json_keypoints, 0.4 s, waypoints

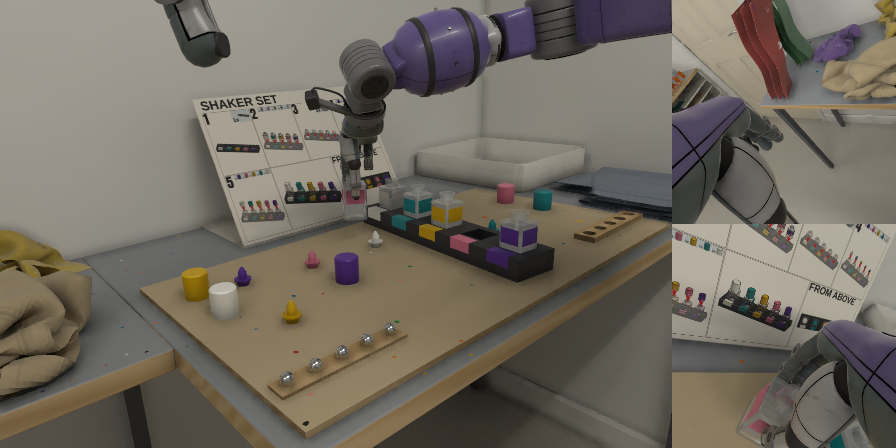R 612 -332 109, 1 0 -100, 49 -87 0, 35, tips 15 21 124, 24 71 125, 6 70 125, -10 40 61. L 431 329 331, 0 0 -100, -94 -34 0, 96, tips 15 12 123, 21 -106 124, 4 -106 125, -13 -107 122. Base. Camera 247 464 318, 43 -85 -30, -90 -44 -5
{"right": {"points": [611.0, -332.9, 229.2, 598.5, -308.4, 109.2, 625.6, -356.2, 109.2], "thumb": [14.9, 20.6, 124.5], "index": [23.5, 70.5, 125.5], "middle": [6.3, 70.4, 125.3], "ring": [-9.8, 40.4, 60.6]}, "left": {"points": [430.5, 328.8, 451.2, 376.0, 309.9, 331.0, 485.2, 348.8, 331.3], "thumb": [15.0, 12.0, 123.1], "index": [21.1, -105.7, 124.2], "middle": [4.0, -106.2, 125.3], "ring": [-12.5, -106.9, 121.5]}, "base": [0.0, 0.0, 0.000]}

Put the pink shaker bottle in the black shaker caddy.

{"right": {"points": [532.3, -338.0, 260.5, 528.4, -317.8, 140.6, 536.3, -357.4, 140.5], "thumb": [16.2, 39.4, 120.5], "index": [22.5, 61.2, 123.5], "middle": [6.0, 60.9, 122.5], "ring": [-9.8, 41.4, 57.1]}, "left": {"points": [430.4, 328.1, 451.4, 375.9, 309.3, 331.2, 485.2, 348.2, 331.6]}, "base": [-0.1, 0.3, 0.000]}
